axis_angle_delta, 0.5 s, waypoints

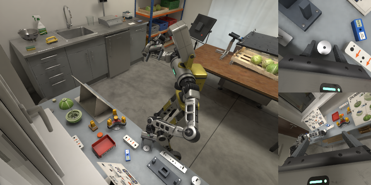R 285 -50 484, 38 78 -50, 67 -60 -43, 110. L 336 423 20, 18 54 -82, 95 -32 0, 60. Base. Camera 458 990 1041, -6 -76 -65, -100 5 4

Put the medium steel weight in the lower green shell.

right position: 0.0 0.0 0.0
left position: 0.0 0.0 -0.3; rotation: 0.80 0.60 -0.05 0.2; gripper: 3.5
base: 0.0 0.0 0.0
